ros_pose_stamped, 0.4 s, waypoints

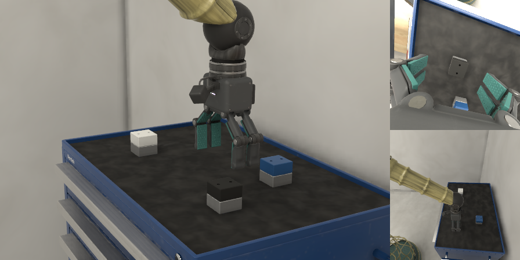R 681 -456 104, -1 0 -100, 70 71 0, 112. Camera -326 -691 456, 92 27 -28, 28 -96 0
pose: {position: {x: 0.6810, y: -0.4563, z: 0.1038}, orientation: {x: -0.378, y: -0.926, z: 0.001, w: 0.004}}
gripper: {position: 0.1119}

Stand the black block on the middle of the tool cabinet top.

pose: {position: {x: 0.6813, y: -0.4581, z: 0.0913}, orientation: {x: -0.383, y: -0.924, z: 0.002, w: 0.001}}
